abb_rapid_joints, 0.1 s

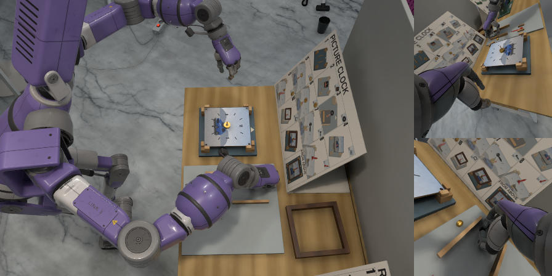R joints 116 53 -87 89 66 -54 33, 647 -246 6, 0 0 -100, 99 17 0, 2, tips 18 34 106, 19 57 108, 7 44 69, -10 40 61. L joints 114 44 -69 81 97 -68 -27, 616 151 77, 0 -1 -100, -49 87 -1, 16, tips 15 -25 125, 15 -68 125, 6 -43 74, -10 -41 66. Torso joints 304. Base. Camera 441 -651 1043, 6 50 -86, 98 -18 -4
T_ROB_R: MoveAbsJ [116.4,52.7,-87.2,88.5,66.3,-54.0,32.7], vmax, fine, tool0;
T_ROB_R: g_MoveTo 1.8;
T_ROB_R: Set_thumb [17.8,33.8,106.1];
T_ROB_R: Set_index [18.8,57.4,107.6];
T_ROB_R: Set_middle [6.6,43.8,69.1];
T_ROB_R: Set_ring [-10.4,40.3,61.1];
T_ROB_L: MoveAbsJ [114.0,43.7,-69.3,81.0,96.8,-68.4,-27.0], vmax, fine, tool0;
T_ROB_L: g_MoveTo 15.7;
T_ROB_L: Set_thumb [15.0,-25.2,124.5];
T_ROB_L: Set_index [14.7,-68.3,125.4];
T_ROB_L: Set_middle [5.9,-43.4,74.4];
T_ROB_L: Set_ring [-9.7,-40.7,66.0];
Set_torso [303.8];
Set_base [0.0,0.0,0.0];

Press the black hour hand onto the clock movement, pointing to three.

T_ROB_R: g_MoveTo 0.4;
T_ROB_R: Set_thumb [18.3,37.0,104.3];
T_ROB_R: Set_index [18.8,51.4,105.6];
T_ROB_R: Set_middle [6.6,43.7,67.1];
T_ROB_R: Set_ring [-10.4,41.3,59.3];
T_ROB_L: g_MoveTo 15.4;
T_ROB_L: Set_thumb [15.3,-25.9,124.6];
T_ROB_L: Set_index [14.4,-68.0,125.3];
T_ROB_L: Set_middle [5.8,-43.6,74.7];
T_ROB_L: Set_ring [-9.7,-40.7,66.1];
